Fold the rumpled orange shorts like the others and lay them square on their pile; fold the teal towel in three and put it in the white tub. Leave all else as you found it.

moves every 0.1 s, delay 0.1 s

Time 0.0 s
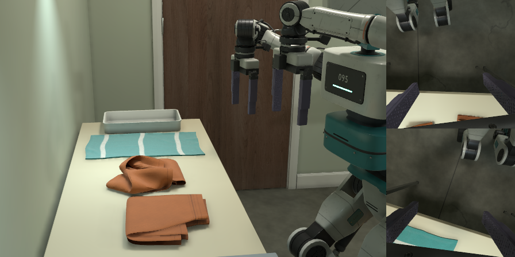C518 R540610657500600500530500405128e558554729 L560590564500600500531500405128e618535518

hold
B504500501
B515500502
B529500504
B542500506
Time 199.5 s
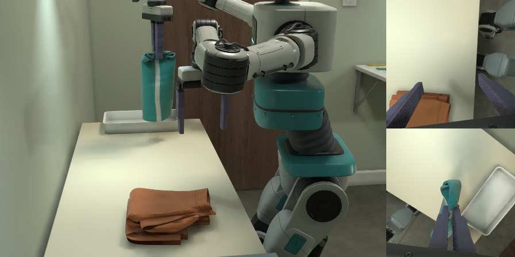C518 R467569668500600500445500583008e515520723 L503601570498600508596500529110e512544491

R494500509501493501500
R492500511501492501500
R490500514501490501500
R488500516502489501500
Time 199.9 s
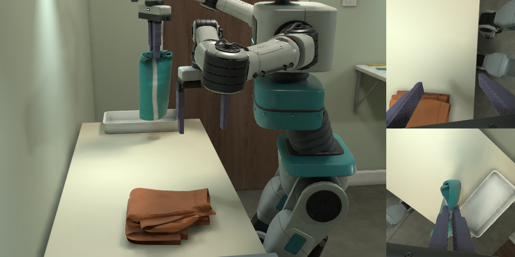C518 R463569673498600501435498576008e516521724 L503601570498600508596500529110e512544491

R486500517502488502500
R485501518502487502500
R485501518501486502500
R484501518502486502500
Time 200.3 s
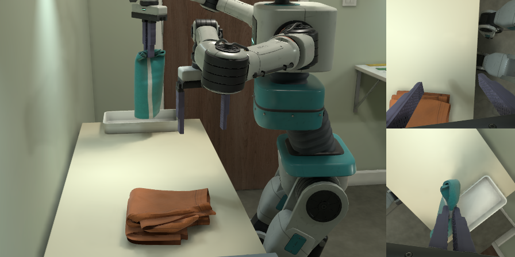C518 R457569681496600503422495563008e516522724 L503601570498600508596500529110e512544491

R484501517502487502500
R484501517501487502500
R484501517501487502500
R483501517501487503500
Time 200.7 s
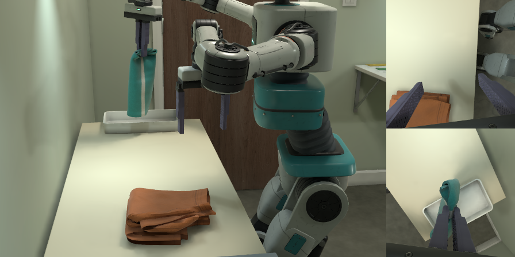C518 R450569689493600503412492546008e516524725 L503601570498600508596500529110e512544491

R482501517502486503500
R482501517502486502500
R482502516501487502500
R482503516501487502500
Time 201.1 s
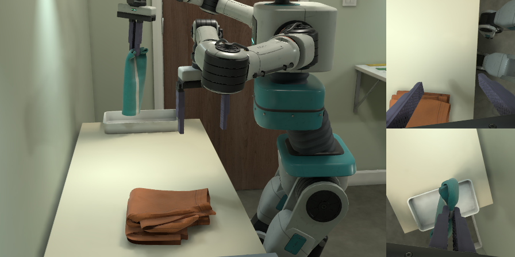C518 R441570698489599503404489525008e515525724 L503601570498600508596500529110e512544491

R482503516500486502500
R482504515500486503500
R481504515501487503500
R480505515501487502500
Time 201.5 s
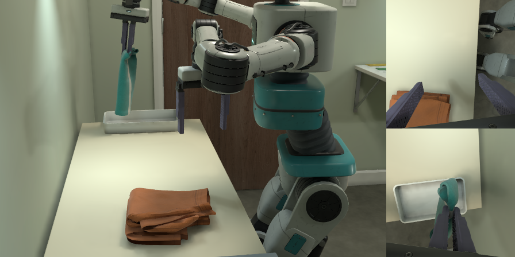C518 R434572704486599501401486508008e513526722 L503601570498600508596500529110e512544491

R480508514500487502500
R481512512500488503500
R482516510501490504500
R487519506501493503500
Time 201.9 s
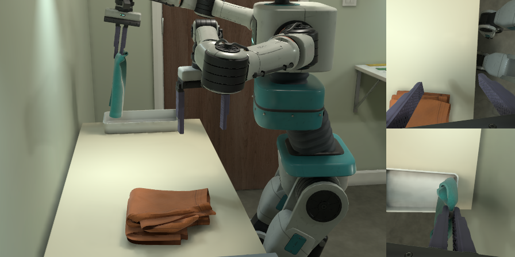C518 R426577709483598498402483491008e510528719 L503601570498600508596500529110e512544491

R492520502500496502500
R495517501500497501500
R497514501
R498511500500499501500
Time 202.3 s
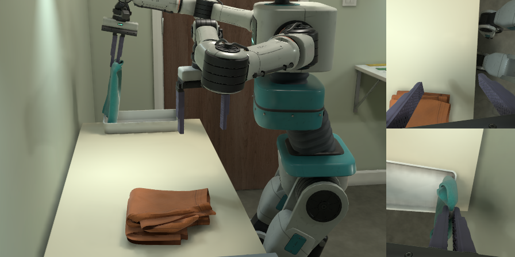C518 R423585710482598498403482487008e509532719 L503601570498600508596500529110e512544491

R499508499
hold
R500501500
hold
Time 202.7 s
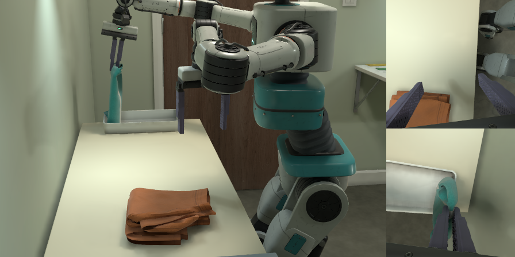C518 R423587710481598498403481487008e509533720 L503601570498600508596500529110e512544491

hold
hold
hold
hold
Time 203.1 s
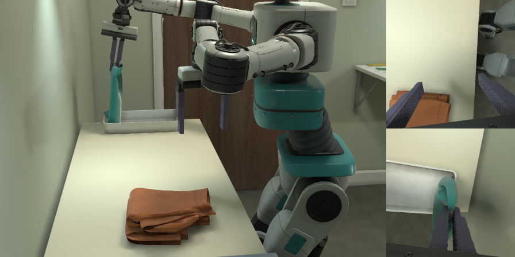C518 R423587710481598498403481487008e509533720 L503601570498600508596500529110e512544491

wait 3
R497501499
R494503499
R491507498
R490509498500499502500
R493512499
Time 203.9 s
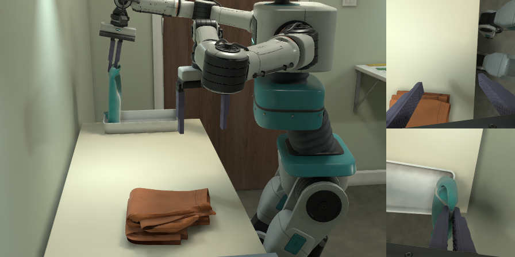C518 R420590709481598497403481487008e507534717 L503601570498600508596500529110e512544491

R498515499500500503500
R504516500500500504500
R510514502499499504500
R512513502499499504500
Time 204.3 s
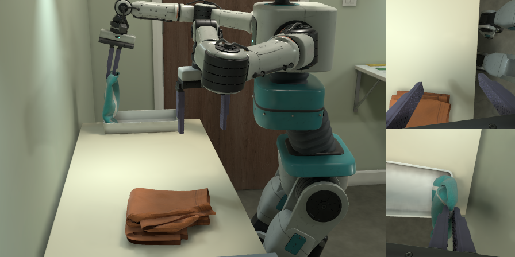C518 R421597709476597497404476487008e511538722 L503601570498600508596500529110e512544491

R512514501499499504500
R512514501499499503500
R513513502499500503500
R513513502499500503500e515502513
